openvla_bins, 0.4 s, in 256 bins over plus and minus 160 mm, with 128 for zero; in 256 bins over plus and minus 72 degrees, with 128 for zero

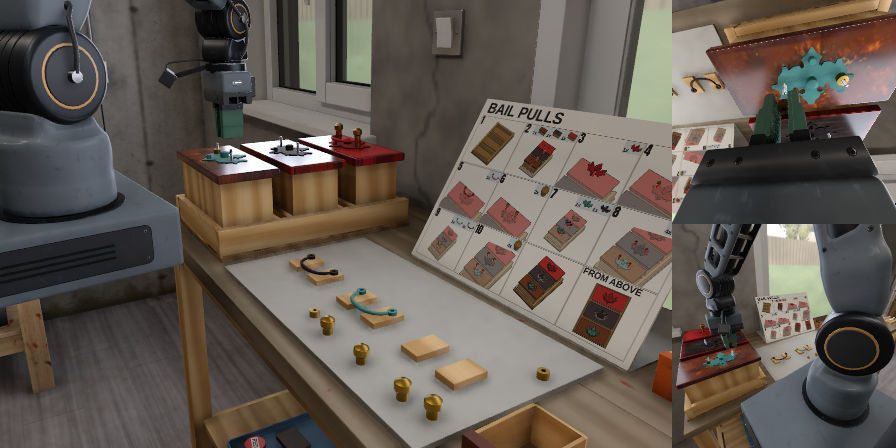R -191 -168 1028, 0 95 31, -53 -27 81, 13. Base. Camera 376, 0 -95 -32

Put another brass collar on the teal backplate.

129 132 130 128 128 128 0 128 128 128
